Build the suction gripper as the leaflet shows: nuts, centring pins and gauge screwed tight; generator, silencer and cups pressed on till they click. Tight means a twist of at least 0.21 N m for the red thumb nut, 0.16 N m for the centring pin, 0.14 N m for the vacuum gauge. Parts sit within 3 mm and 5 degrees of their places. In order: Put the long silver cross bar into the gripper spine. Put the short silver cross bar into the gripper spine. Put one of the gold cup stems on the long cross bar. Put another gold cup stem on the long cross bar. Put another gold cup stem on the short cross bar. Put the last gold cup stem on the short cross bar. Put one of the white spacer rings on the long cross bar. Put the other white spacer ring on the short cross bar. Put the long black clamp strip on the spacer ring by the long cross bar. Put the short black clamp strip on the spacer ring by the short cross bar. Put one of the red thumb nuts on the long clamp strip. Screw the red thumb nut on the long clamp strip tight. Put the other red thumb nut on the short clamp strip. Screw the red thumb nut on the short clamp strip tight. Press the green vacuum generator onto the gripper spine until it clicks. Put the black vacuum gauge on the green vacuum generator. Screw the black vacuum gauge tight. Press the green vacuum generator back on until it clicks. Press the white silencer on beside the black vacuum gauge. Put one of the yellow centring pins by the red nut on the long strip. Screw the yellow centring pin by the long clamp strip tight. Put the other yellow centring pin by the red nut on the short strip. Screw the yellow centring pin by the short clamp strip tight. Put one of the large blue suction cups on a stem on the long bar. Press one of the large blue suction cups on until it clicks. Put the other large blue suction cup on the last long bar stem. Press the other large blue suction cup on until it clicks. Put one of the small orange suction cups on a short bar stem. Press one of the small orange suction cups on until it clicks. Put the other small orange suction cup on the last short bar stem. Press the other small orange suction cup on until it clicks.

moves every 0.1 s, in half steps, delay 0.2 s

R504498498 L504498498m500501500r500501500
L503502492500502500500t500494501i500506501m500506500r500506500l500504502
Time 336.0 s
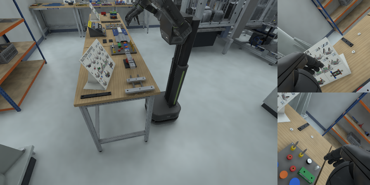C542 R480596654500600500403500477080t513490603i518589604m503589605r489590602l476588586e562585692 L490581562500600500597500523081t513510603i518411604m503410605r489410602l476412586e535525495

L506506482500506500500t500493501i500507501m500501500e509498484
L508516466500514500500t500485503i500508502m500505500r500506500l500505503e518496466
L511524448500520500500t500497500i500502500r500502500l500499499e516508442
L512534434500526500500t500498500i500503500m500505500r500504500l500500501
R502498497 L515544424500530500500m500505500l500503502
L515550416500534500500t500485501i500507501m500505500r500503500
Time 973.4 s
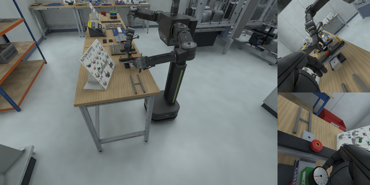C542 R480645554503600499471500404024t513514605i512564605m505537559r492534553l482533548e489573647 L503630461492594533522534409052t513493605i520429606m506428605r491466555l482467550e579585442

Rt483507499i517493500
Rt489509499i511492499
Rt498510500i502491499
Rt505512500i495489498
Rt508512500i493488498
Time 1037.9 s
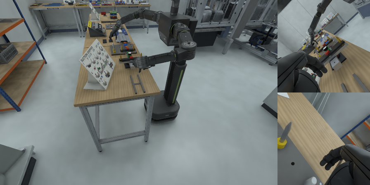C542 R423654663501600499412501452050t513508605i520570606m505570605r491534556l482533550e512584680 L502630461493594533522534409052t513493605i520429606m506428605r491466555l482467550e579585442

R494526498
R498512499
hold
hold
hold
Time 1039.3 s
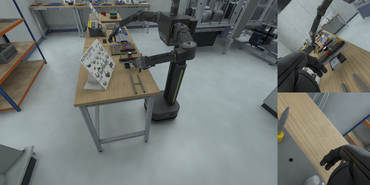C542 R421660663501600500412500452050t513508605i520570606m505570605r491534556l482533550e508588677 L503630461493594533522534409052t513493605i520429606m506428605r491466555l482467550e579585442

R501504498
R501510498m500495500
R501514498t500504500i500495500m500495500e490502490
R503518500t500504500i500495500m500495500
R502518501t500504500
R502518501m500499500
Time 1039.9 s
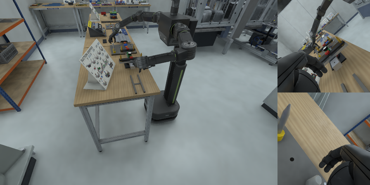C542 R421663662501600499412500452036t513514605i520563606m505563605r491534556l482533550e507588676 L503630461493594533522534409052t513493605i520429606m506428605r491466555l482467550e579585442

R503516502t501511498i499494499m500495499r500500498l500500499
R504514501t500502500i500499500m500499500r501500500l500501500
R503508500i500501500m500501500r500500501l500500501
R503506500t499496501r500500501l500500501
hold
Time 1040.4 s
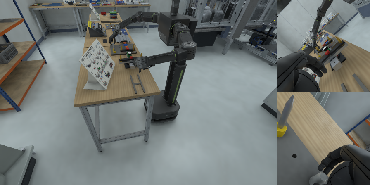C542 R421666662501600499412500452027t513520604i520559605m505560605r492534555l482533550e507590675 L503630461493594533522534409052t513493605i520429606m506428605r491466555l482467550e579585442

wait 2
Rt500504500i500497500m500498500
Rt500507500i500495500m500495500
Ri500495500
Rt500506500i500494500m500495500
Rt500505500i500494500m500495500
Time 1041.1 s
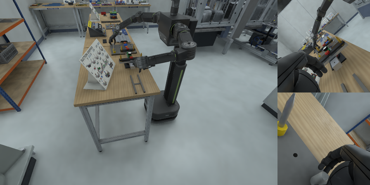C542 R421667662501600500412500452023t513522605i520558605m505559605r492534556l482533550e507591675 L503630461493594533522534409052t513493605i520429606m506428605r491466555l482467550e579585442

Rt500505500i500494500
Rt500505500i500494500m500495500
Rt500501500i500499500m500495500
Rt500506498i499497499m500498499l500500499
Rt501514495i499495498m500496498r500500498l500500498
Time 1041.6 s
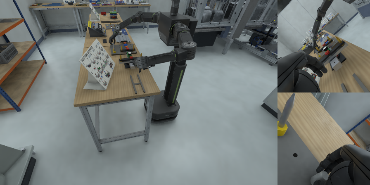C542 R421667662501600500412500452012t513527605i520551606m505553605r492534556l482533550e507590675 L503630461493594533522534409052t513493605i520429606m506428605r491466555l482467550e579585442

Rt502519493i499492497m500495497l501500498
Rt501514495i499493497r500500497l501500498
Rm500493497l501500498
Ri498492498r500500498
Rt502514496r500500498l500500498
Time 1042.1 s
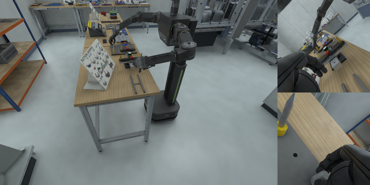C542 R421667662501600500412500452010t513529604i521550605m505553605r492534553l483533548e507591675 L503630461493594533522534409052t513493605i520429606m506428605r491466555l482467550e579585442

hold
Rr500500498l500500498
Rt502515495r500500498
Rr500500498l500501498
Ri498492497r500501498
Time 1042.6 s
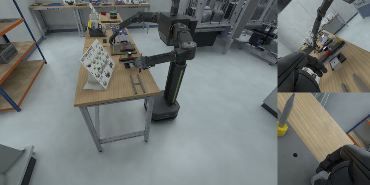C542 R421667662501600500412500452010t513529605i520550606m506553605r492533550l482533545e507590675 L503630461493594533522534409052t513493605i520429606m506428605r491466555l482467550e579585442

Rm499492497
Rt502516494l500501499
Ri499491497r500501499
Rt502517494
Rl500501499
R502496501r499501499
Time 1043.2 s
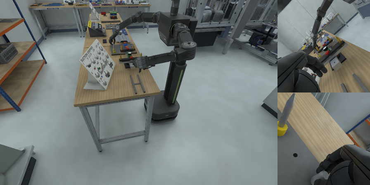C542 R421667662501600500412500452010t513529605i520550606m505553605r492535548l482535543e507591675 L503630461493594533522534409052t513493605i520429606m506428605r491466555l482467550e579585442

R502494501t502517493i498491496m500491496
R502490501t502518493
R503488500
R503484500
R503482500
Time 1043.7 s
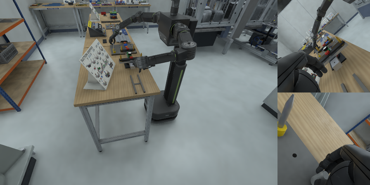C542 R421666663501600500412500452009t513529604i521550605m505553605r491536547l482535542e507590675 L503630461493594533522534409052t513493605i520429606m506428605r491466555l482467550e579585442

R503480500
R503476500
R503474500
R502472501
R503474500
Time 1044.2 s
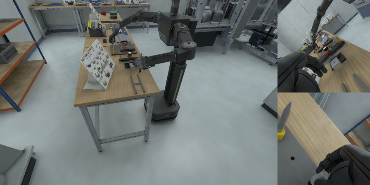C542 R421661662501600500412500452009t513529604i521550605m505553605r491536547l482535542e508588676 L503630461493594533522534409052t513493605i520429606m506428605r491466555l482467550e579585442

R503478500
hold
hold
hold
hold
